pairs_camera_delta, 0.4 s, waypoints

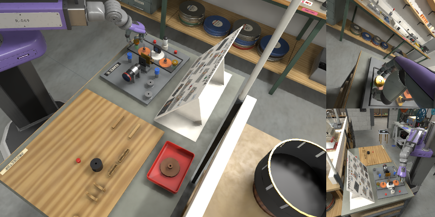R -132 -330 1151, -8 57 82, 82 -43 37, 40, tips 15 20 122, 24 75 123, 6 75 123, -9 32 77, -18 32 68. Base. Camera 842, 6 -56 -83

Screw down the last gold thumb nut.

position x=+2 y=+1 z=-1 rotation rx=+4.4 ry=-27.0 rz=-41.1 grip=-15 thumb thumb_x=+0 thumb_y=+6 thumb_z=+0 index index_x=+0 index_y=-9 index_z=+0 middle middle_x=+0 middle_y=-9 middle_z=+0 ring ring_x=+0 ring_y=+0 ring_z=+1 little little_x=+0 little_y=+0 little_z=+2 | base forward=+0 left=+0 turn_left=+0.0
